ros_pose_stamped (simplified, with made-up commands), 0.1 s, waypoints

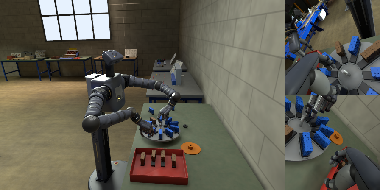R 407 -188 936, 0 0 -100, 92 38 0, 38, tips 15 20 124, 24 73 125, 6 73 126, -10 40 66, -22 39 60. L 484 33 955, -2 0 -100, 73 68 -1, 44, tips 15 -17 124, 24 -76 125, 6 -76 125, -10 -41 63, -22 -40 58. Base. Camera 761 -1270 1645, -31 89 -33, 95 32 -3
right_pose: {position: {x: 0.4074, y: -0.1878, z: 0.9359}, orientation: {x: -0.555, y: -0.832, z: 0.000, w: 0.000}}
right_gripper: {position: 0.0381}
right_thumb: {thumb_x: 0.0147, thumb_y: 0.0199, thumb_z: 0.1243}
right_index: {index_x: 0.0241, index_y: 0.0726, index_z: 0.1253}
right_middle: {middle_x: 0.0061, middle_y: 0.0734, middle_z: 0.1257}
right_ring: {ring_x: -0.0097, ring_y: 0.0403, ring_z: 0.0656}
right_little: {little_x: -0.0216, little_y: 0.0392, little_z: 0.0597}
left_pose: {position: {x: 0.4841, y: 0.0332, z: 0.9554}, orientation: {x: -0.397, y: -0.918, z: 0.004, w: 0.007}}
left_gripper: {position: 0.0444}
left_thumb: {thumb_x: 0.0150, thumb_y: -0.0169, thumb_z: 0.1241}
left_index: {index_x: 0.0237, index_y: -0.0763, index_z: 0.1254}
left_middle: {middle_x: 0.0063, middle_y: -0.0764, middle_z: 0.1250}
left_ring: {ring_x: -0.0097, ring_y: -0.0407, ring_z: 0.0633}
left_little: {little_x: -0.0218, little_y: -0.0398, little_z: 0.0577}
base: {forward: 0.0000, left: 0.0000, turn_left: 0.000}

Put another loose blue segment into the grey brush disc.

right_pose: {position: {x: 0.4043, y: -0.1447, z: 0.9409}, orientation: {x: -0.551, y: -0.835, z: -0.001, w: 0.001}}
right_gripper: {position: 0.0380}
right_thumb: {thumb_x: 0.0148, thumb_y: 0.0201, thumb_z: 0.1243}
right_index: {index_x: 0.0241, index_y: 0.0724, index_z: 0.1253}
right_middle: {middle_x: 0.0061, middle_y: 0.0728, middle_z: 0.1257}
right_ring: {ring_x: -0.0098, ring_y: 0.0404, ring_z: 0.0654}
right_little: {little_x: -0.0214, little_y: 0.0388, little_z: 0.0595}
left_pose: {position: {x: 0.4840, y: 0.0869, z: 0.9523}, orientation: {x: -0.277, y: -0.961, z: 0.004, w: 0.006}}
left_gripper: {position: 0.0439}
left_thumb: {thumb_x: 0.0151, thumb_y: -0.0162, thumb_z: 0.1241}
left_index: {index_x: 0.0237, index_y: -0.0764, index_z: 0.1254}
left_middle: {middle_x: 0.0062, middle_y: -0.0766, middle_z: 0.1250}
left_ring: {ring_x: -0.0097, ring_y: -0.0407, ring_z: 0.0653}
left_little: {little_x: -0.0216, little_y: -0.0399, little_z: 0.0579}
